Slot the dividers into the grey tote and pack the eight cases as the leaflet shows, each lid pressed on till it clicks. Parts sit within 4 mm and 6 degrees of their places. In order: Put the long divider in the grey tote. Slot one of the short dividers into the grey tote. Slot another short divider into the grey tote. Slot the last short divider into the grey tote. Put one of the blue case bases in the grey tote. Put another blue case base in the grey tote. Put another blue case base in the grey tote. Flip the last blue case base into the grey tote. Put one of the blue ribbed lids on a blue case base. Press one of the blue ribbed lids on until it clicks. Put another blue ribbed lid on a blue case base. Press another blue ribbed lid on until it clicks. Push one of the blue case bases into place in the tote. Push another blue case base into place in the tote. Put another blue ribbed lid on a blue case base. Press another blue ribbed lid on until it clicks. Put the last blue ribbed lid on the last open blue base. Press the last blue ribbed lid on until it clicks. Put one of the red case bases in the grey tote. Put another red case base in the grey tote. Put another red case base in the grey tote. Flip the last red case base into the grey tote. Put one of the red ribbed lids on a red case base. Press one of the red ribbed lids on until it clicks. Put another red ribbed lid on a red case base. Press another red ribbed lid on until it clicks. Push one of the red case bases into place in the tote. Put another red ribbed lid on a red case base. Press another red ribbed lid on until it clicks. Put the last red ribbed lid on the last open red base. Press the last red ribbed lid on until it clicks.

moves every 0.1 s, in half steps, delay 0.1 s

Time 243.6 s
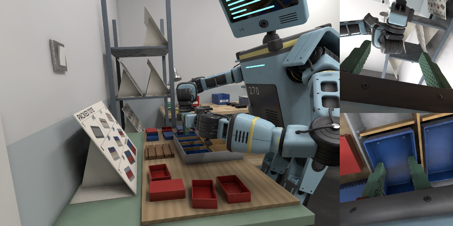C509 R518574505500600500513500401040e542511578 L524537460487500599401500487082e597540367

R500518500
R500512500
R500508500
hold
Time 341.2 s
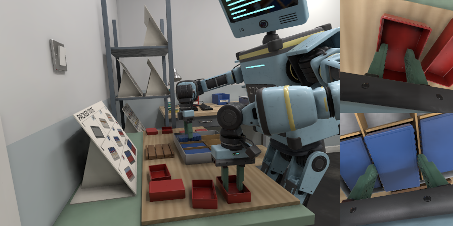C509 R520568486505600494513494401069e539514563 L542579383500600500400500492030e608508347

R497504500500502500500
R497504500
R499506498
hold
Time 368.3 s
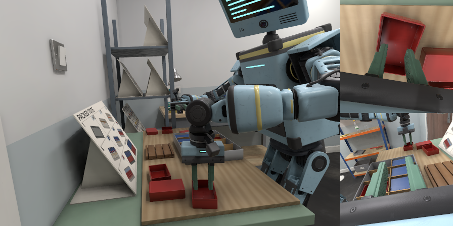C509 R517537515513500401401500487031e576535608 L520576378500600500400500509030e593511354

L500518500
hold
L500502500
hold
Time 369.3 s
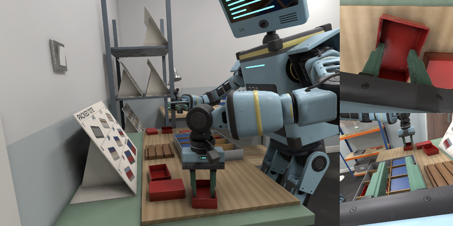C509 R517537515513500401401500487031e576535608 L520579378500600500400500509040e593513354

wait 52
L500492500
L502482499
L502470499
L500460500
L500454500
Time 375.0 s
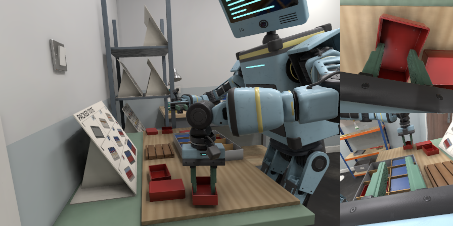C509 R517537515513500401401500487031e576535608 L520576378500600500400500509040e593511354

L502454503
L509458519500508500500
L514466539500516500500e498484497
L521480559500526500500
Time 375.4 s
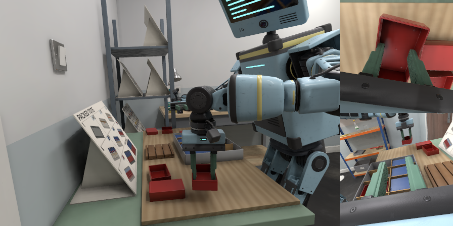C509 R517537515513500401401500487031e576535608 L521566379500600500401500511040e594508353

L527494574500532500500
L526500580500534500500
L524500581500534497500
L525500578500534497500
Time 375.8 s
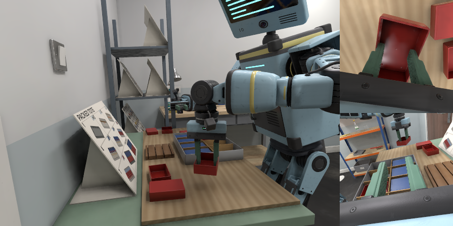C509 R517537515513500401401500487031e576535608 L527563397500600500407500536040e591508354

L526500580500534500500
L529500580500534500500
L531500584500536500500
L530500585500536500500
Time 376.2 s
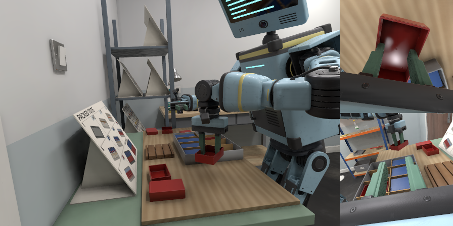C509 R517537515513500401401500487031e576535608 L532563412500600499417500556040e586510357

L527500584502534499500
L527502582502534499500
L527502582500534500500e458506538
L527500582500534500500
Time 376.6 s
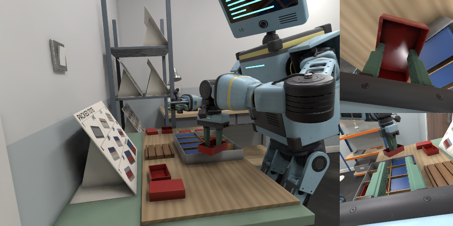C509 R517537515513500401401500487031e576535608 L539563430500600500435500576040e578513364

L525498578500534500500
L527502577500534500500
L525500578500534500500
L527498582502534499500
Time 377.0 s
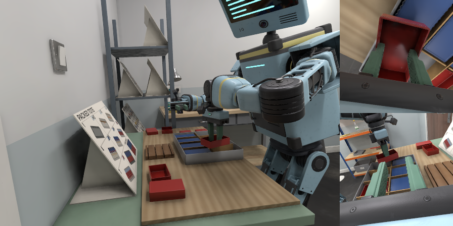C509 R517537515513500401401500487031e576535608 L545564448500600499457501590040e569515375

L527500582502534499500
L524508574500530500500
L519516560500524500500
L512528533500514500500
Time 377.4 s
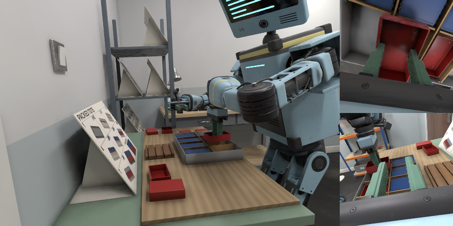C509 R517537515513500401401500487031e576535608 L550564465500600499481500598040e560517389

L504536509
L502540499
L500538500
L500528500
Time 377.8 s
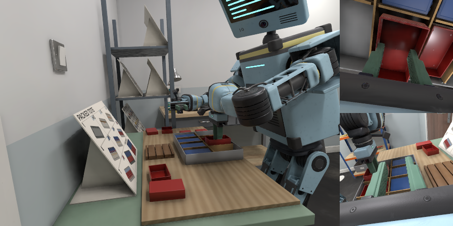C509 R517537515513500401401500487031e576535608 L552571469500600499487501599040e560521393

L500516500
L500510500
L502506499
hold
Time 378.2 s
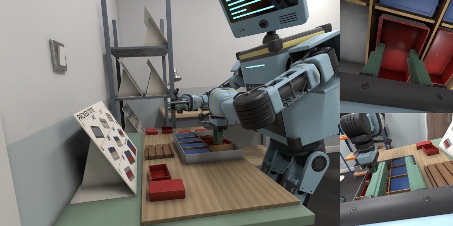C509 R517537515513500401401500487031e576535608 L552576469500600499487500599040e561523393

L500500500
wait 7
L500502500
hold
L500502497
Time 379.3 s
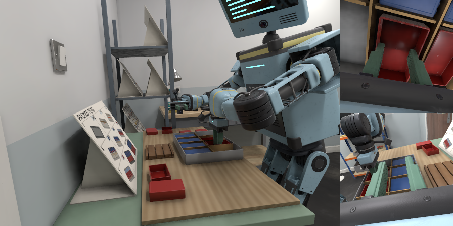C509 R517537515513500401401500487031e576535608 L552576469500600500487500599040e561523393

L499504496
hold
L499504498
L500504500
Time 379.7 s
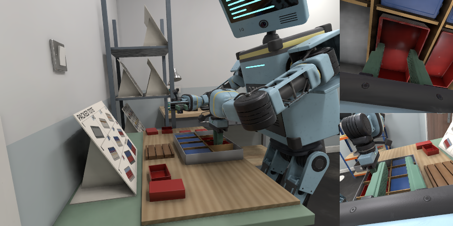C509 R517537515513500401401500487031e576535608 L552577469500600500487500599040e561523392

L500504500
L500504500
L500504500
hold
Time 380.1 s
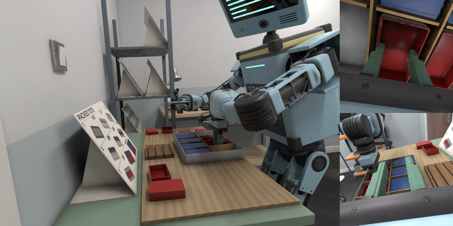C509 R517537515513500401401500487031e576535608 L552578469500600499487501599040e561524392

hold
hold
L500500500500500500490
hold
hold
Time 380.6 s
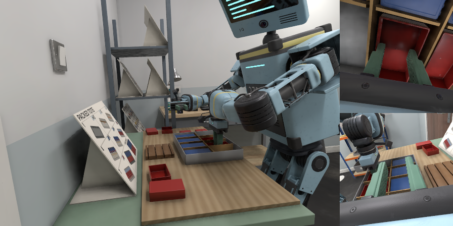C509 R517537515513500401401500487031e576535608 L552578469500600500487500599031e561524392

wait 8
L500492500
L500482500
L500466500
L499454498
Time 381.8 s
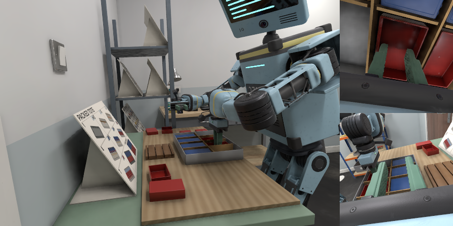C509 R517537515513500401401500487031e576535608 L552576469500600500487500599030e561523392

L490450490500494500500
L480458480500484500500
L466476468500476500500
L458496459500470500500
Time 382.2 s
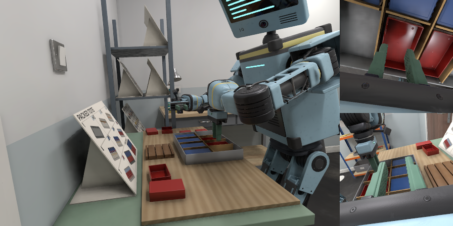C509 R517537515513500401401500487031e576535608 L550566467499600500482500598030e560518390

L454502454500466500500
L454502454500466500500
L454502457500466500500
L455502459500466500500
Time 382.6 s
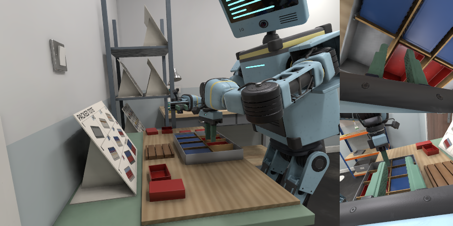C509 R517537515513500401401500487031e576535608 L539566456500600500456500590030e564516382

L455502456500466500500
L455502456500466500500
L454502457500466500500
L453502460500466500500
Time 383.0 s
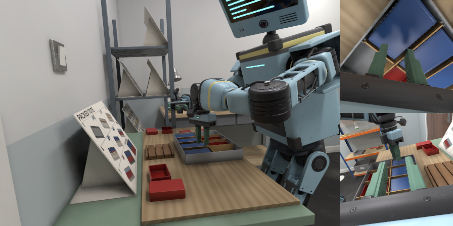C509 R517537515513500401401500487031e576535608 L530566448500600500436500577030e566516379

L452502458500466503500
L452502458500466503500
L452502458500466500500
L453500460500466500500
